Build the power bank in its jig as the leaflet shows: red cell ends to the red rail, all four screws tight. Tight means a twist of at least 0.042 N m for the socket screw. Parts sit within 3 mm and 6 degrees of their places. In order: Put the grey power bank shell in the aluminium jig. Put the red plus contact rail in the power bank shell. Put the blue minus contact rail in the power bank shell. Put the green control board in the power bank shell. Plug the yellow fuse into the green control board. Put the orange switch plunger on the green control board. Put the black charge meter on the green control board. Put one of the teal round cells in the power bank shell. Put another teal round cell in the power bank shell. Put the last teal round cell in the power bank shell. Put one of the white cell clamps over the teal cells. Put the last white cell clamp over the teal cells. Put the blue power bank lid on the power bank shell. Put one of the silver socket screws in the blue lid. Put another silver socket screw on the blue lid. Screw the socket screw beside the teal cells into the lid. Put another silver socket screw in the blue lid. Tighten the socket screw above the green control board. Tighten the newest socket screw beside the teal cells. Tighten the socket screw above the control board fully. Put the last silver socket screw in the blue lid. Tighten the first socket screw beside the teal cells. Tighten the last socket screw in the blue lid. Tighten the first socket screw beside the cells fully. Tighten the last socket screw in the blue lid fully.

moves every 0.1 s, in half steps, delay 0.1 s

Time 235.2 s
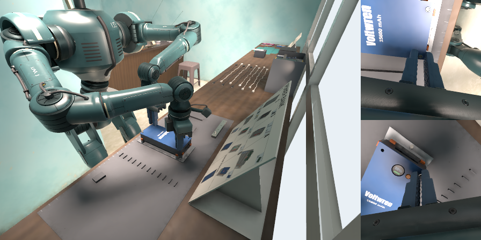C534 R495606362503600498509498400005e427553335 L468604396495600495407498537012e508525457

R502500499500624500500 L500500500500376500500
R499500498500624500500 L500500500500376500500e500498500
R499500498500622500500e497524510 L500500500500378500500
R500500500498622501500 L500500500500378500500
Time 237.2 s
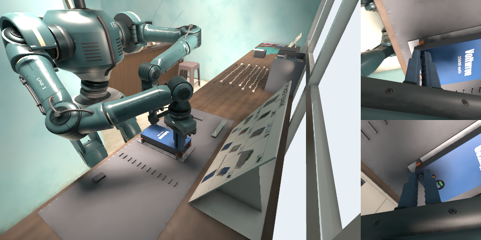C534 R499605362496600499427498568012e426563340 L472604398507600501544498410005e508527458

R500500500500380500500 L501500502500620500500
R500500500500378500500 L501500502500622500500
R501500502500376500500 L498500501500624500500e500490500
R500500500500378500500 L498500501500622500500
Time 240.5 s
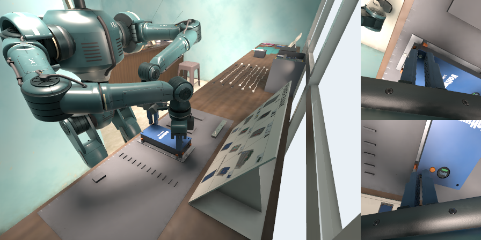C534 R499606360497600502518498598005e428544332 L471604400503600506600498491012e508524457

R500502500500618500500 L498500501500380500500
R500502500500620500500 L499500498500378500500
R500502500500620500500 L499500498500376500500
R500502500500618500500 L500500500500378500500
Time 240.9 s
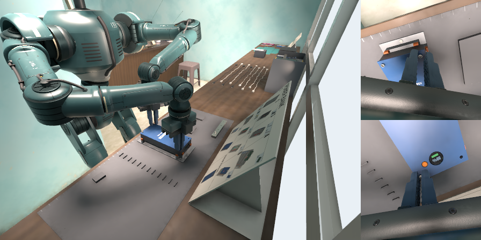C534 R498606359500600504586498552005e428546333 L469604400497600506572498570012e508524457

R500502500500620500500 L498500501500378500500
R499502498500620500500 L498500501498378501500e500500500
R499502498500620500500e498516504 L500500500498378501500
R499502498500620500500 L500502500500378500500
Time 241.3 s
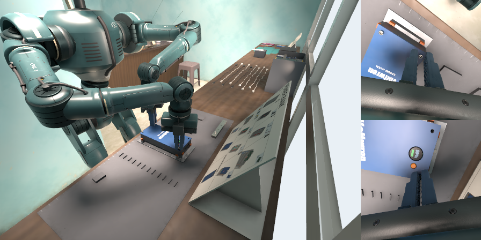C534 R496606360503600503595498468005e427549333 L467603398493600501492498600012e508524457

R499502498500620500500 L500502500500376500500
R499500498500620500500 L502498499500378500500e499498498
R499500498498618501500 L500500500500378500500
R499500498498620501500 L499500498500378500500
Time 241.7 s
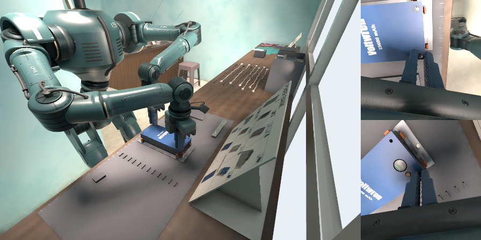C534 R495606361504600500537498407005e427552334 L468604396494600496418498557012e508525457

R497500500500620500500 L498502501500378500500
R498500501500620500500 L500500500500378500500
R498500501500620500500 L500500500500378500500e499502498
R500500500500614500500 L500500500500382500500
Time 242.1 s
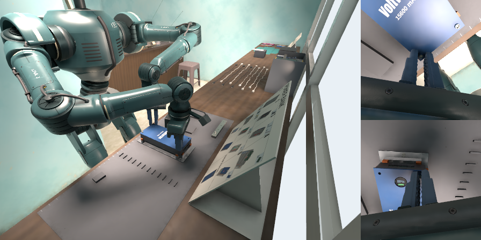C534 R496606363502600496453498412005e427555335 L469604395500600493404498472012e508526458

R500500500500490500500 L500500500500510500500
hold
hold
hold
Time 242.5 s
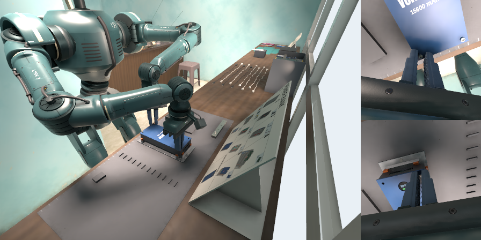C534 R496606363502600496448498415005e427555335 L470604395500600493406498466012e508526458

hold
R502500499500530500500 L500500500500474500500
R502500499500562500500 L500498500500446500500
R500500500500588500500 L500500500500420500500
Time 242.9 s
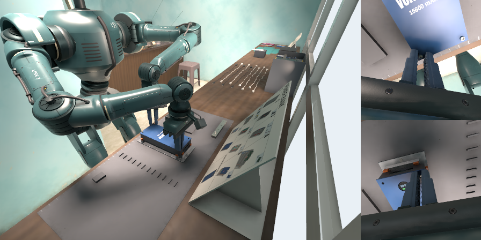C534 R496606363501600496437498423005e427555336 L470604395501600493411498455012e508526458

R500500500500602500500 L502500499500404500500
R498498501500596500500 L500500500500398500500
R498498501500578500514 L500500500500396500500
R498498501498546501507 L500500500500396500500e499502498
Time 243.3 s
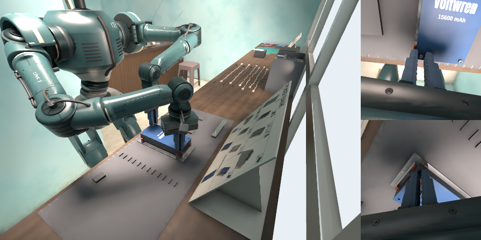C534 R498606363499600496402498479005e427558337 L472604396505600495459498409012e509528459

L500500500500396500500
R500500500500502500500 L500500500500396500500
R500498500 L500502500500398500500
R496490498 L500502500500412500500
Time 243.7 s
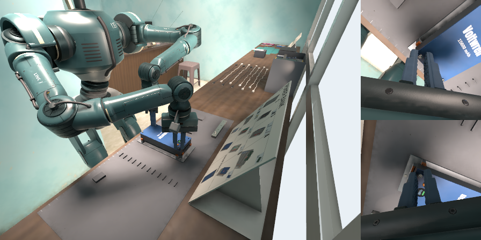C534 R498606363498600496400498492012e427558337 L472604397507600500533498406012e509529459

R490482493500502500500 L500500500500432500500e500498497
R468484481500506500500 L500500500500460500500
R443492468500510500500
R415498451500516500500
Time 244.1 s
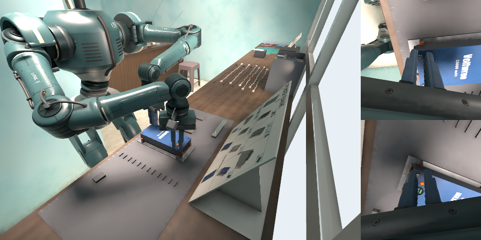C534 R493603361498600496400498495012e421558332 L472604398507600503568497427012e509528459

R398498442500520500500
R388498439501522502500e388490439
R384500437501522502500e382480444
R386502436501522502500
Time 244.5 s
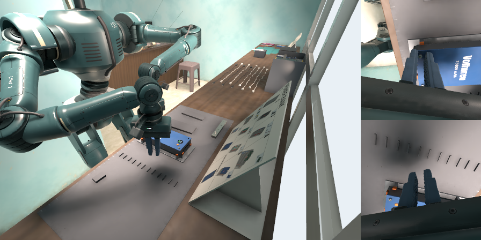C534 R472602349498600496400498509012e398557320 L472604398507600503568497427012e509529459

R387504437501522502500
R395502441501520502500
R410502448498518501500
R434502460498514501500
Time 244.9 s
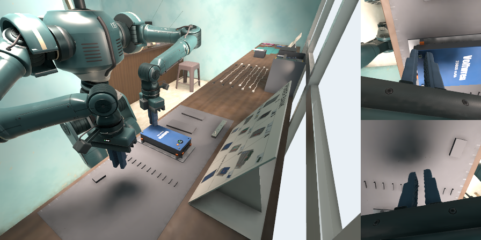C534 R450603336497600497403498524012e374552315 L472604398507600503568497427012e509529459

R459500473500508500500
R483500488
R494500495
hold
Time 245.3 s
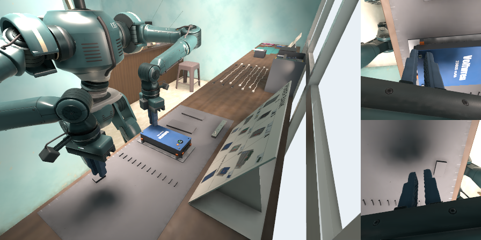C534 R443603331497600497404498529012e367549315 L472604398507600503568497427012e509529459

R500500500
hold
L498502501
hold
hold
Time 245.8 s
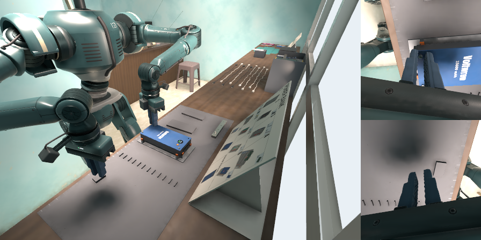C534 R442603331497600497404498529012e367549315 L472604398507600503568497427012e509529459

L499500498501504502488
L499500498501530502500
L500500500500560500500
L500500500499592498500
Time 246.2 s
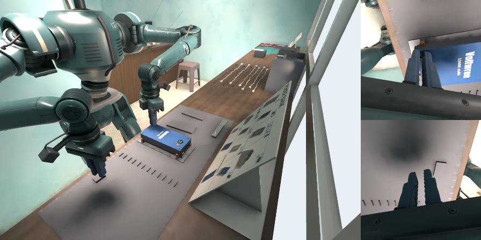C534 R442603331497600497404498529012e367549315 L472604398507600502551498414006e508529458

L500500500500612500500
L500500500500620500500e500492500
L501500502500622500500
L500500500500624500500
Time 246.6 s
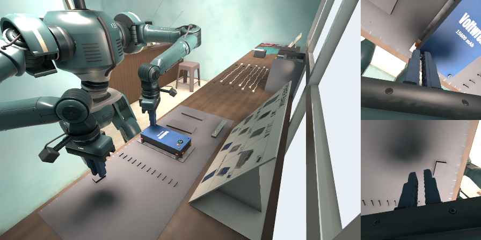C534 R442603331497600497404498529012e368550315 L471604396506600496471498404006e508528458

L500500500500624500500e500492500
Re500496500 L500500500500622500500
L500500500500622500500
L500500500500622500500
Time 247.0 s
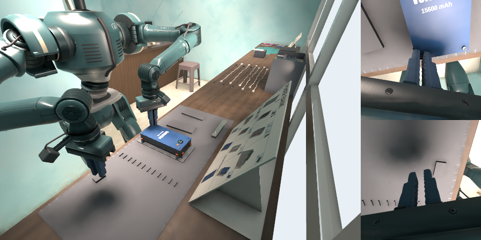C534 R443603331497600497404498529012e368549315 L470604395501600493408498462006e508526457

L500500500498624501500
L499500498498622501500
L499500498500622500500
L499500498500624500500e499490498
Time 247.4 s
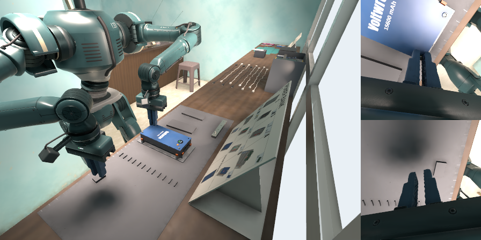C534 R442603331497600497404498529012e368549315 L468604396495600495412498547006e508526457

Re500500500 L500500500500618500500
L500500500500590500500
L500500500500560500500
L500500500500544500500
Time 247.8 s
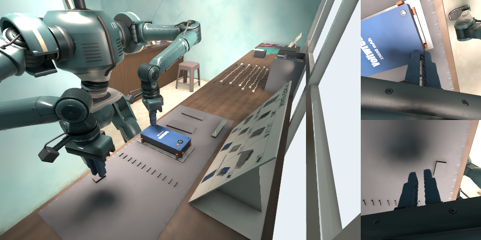C534 R442603331497600497404498529012e368549315 L467604397493600499460498592006e508524457

R500498500 L500500500500484500500
R500498500
hold
hold
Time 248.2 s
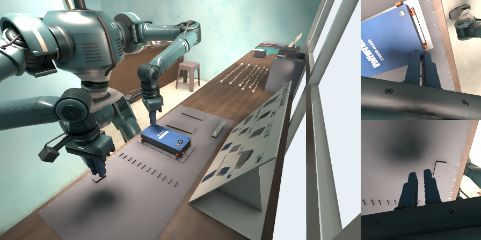C534 R442603331497600497404498529012e368549315 L467604397493600499454498589005e508524457

hold
L500500500500524500500
L500500500500550500500
L500500500500572500500
L500500500500586500500
